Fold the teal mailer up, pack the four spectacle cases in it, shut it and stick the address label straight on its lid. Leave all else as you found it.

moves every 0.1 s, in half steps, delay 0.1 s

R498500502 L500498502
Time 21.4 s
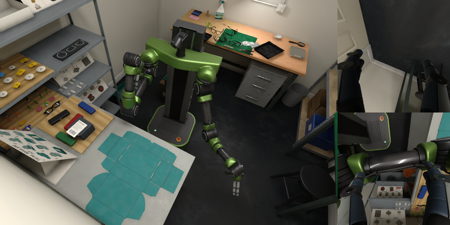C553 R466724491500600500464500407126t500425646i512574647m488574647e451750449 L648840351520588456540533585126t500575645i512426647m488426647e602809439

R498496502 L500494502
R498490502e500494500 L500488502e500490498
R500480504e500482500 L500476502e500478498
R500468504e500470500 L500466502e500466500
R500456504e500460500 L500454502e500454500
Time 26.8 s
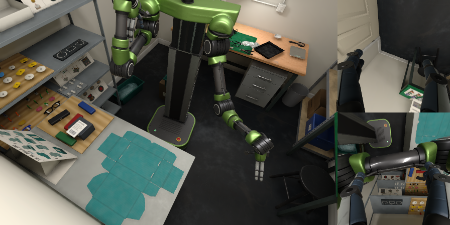C553 R466632491500600500464500407126t500425646i512574647m488574647e451659449 L648749351520588456540533585126t500575645i512426647m488426647e602720438

R498444504e500448500 L498442502e500442498
R498446504e500448500 L498442502e500442498
R498442504e500446500 L498440502e500442498
R498444504e500448500 L498440502e500442498
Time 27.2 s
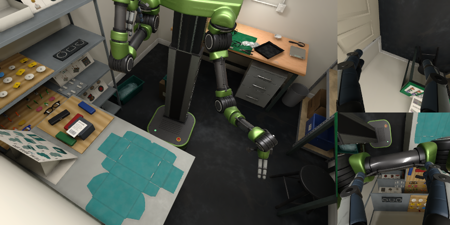C553 R466625491500600500464500407126t500425646i512574647m488574647e451650449 L648741351520588456540533585126t500575645i512426647m488426647e602711438

R498444504e500448500 L500442504e500442498
R500444504e500448500 L500442504e500442498
R500444504e500446500 L500442504e500442498
R500446504e500450500 L498444502e500442498
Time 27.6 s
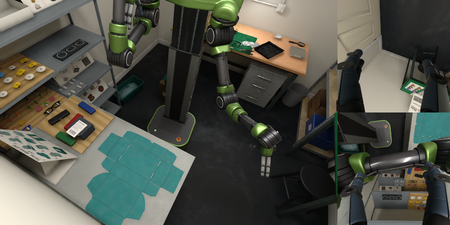C553 R466616491500600500464500407126t500425646i512574647m488574647e451641449 L648732351520588456540533585126t500575645i512426647m488426647e602703439

R498444504e500446500 L498440502e500442498
R498444504e500448500 L498442502e500442498
R498444504e500446500 L498440504e500442498
R498442504e500446500 L500440504e500442498
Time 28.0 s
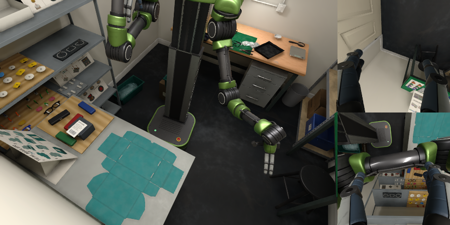C553 R466607491500600500464500407126t500425646i512574647m488574647e451632449 L648723351520588456540533585126t500575645i512426647m488426647e602694438

R498444504e500448500 L500442504e500442498
R498444504e500448500 L500442504e500442498
R498448504e500452500 L498446502e498442498
R498456506e500460502 L498454502e498444500
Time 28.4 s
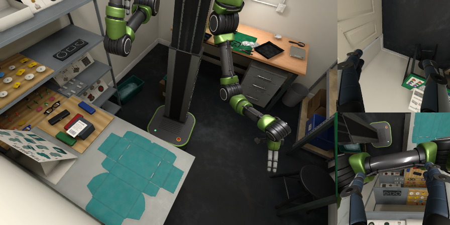C553 R466599491500600500464500407126t500425646i512574647m488574647e451624449 L648715351520588456540533585126t500575645i512426647m488426647e602685439

R498468506e500472502 L498466502e498456500
R498480504 L498478504e498472500
R500490504
hold
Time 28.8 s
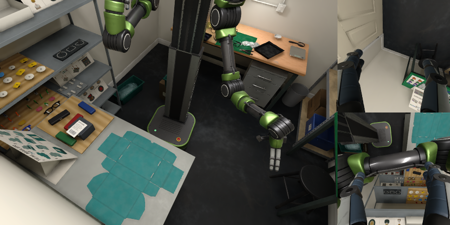C553 R466595491500600500464500407126t500425646i512574647m488574647e451620449 L648711351520588456540533585126t500575645i512426647m488426647e602680439

hold
hold
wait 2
L496498504
L482506503498502500500
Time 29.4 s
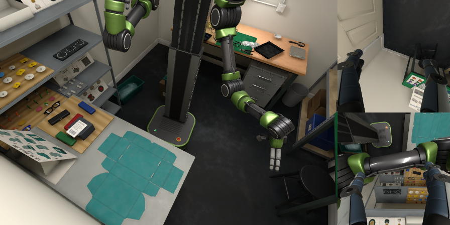C553 R466595491500600500464500407126t500425646i512574647m488574647e451620449 L648711351520588456540533585126t500575645i512426647m488426647e602680439

L458520501496502502500
L426536499494504504500
L394552501490506505500
L363566508487508509500
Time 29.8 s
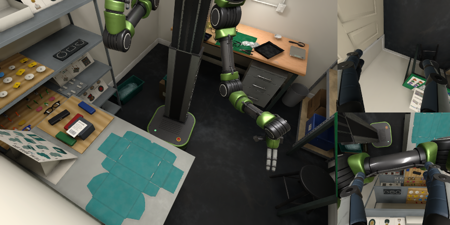C553 R466594491500600500464500407126t500425646i512574647m488574647e451620449 L639716350518587454541536584126t500575645i512426647m488426647e598683442

L336580521485510511500
L313588535485510513500
L298592554485510517500
L288594575487510519500
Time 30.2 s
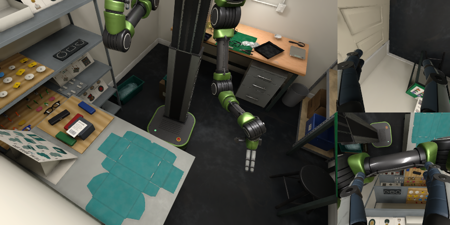C553 R466594491500600500464500407126t500425646i512574647m488574647e451620449 L611729354510584446543545578126t500575645i512426647m488426647e587693455

L287590597486510523500
L291584620488508523500
L302576638490508525500
L321566654494506526500
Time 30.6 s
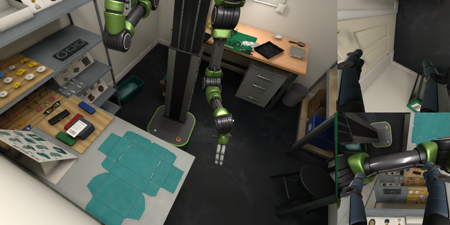C553 R466594491500600500464500407126t500425646i512574647m488574647e451620449 L582741368500581441541554574126t500575645i512426647m488426647e579702477

L342556661496506526500
L366544663500504526500
L389534659502504524500
L411524648503504520500
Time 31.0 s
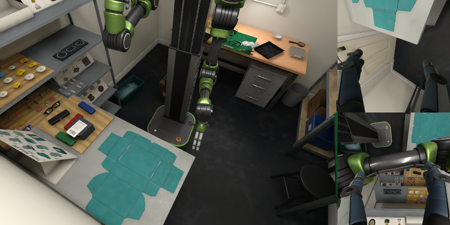C553 R465594492500600500464500407126t500425646i512574647m488574647e451620449 L558750393488579440535560572126t500575645i512426647m488426647e581704500

L433518632505502518500
L452510611505502514500
L466506588505502512500
L480502561
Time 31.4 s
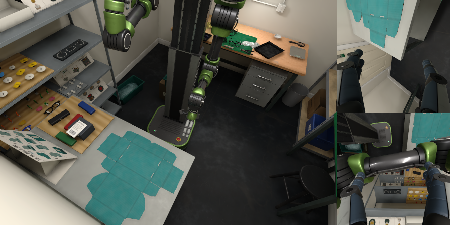C553 R465594492500600500464500407126t500425646i512574647m488574647e451620449 L547753413480579442530562573126t500575645i512426647m488426647e587703513

L489502537
L495500518
L497500508500500502500
hold
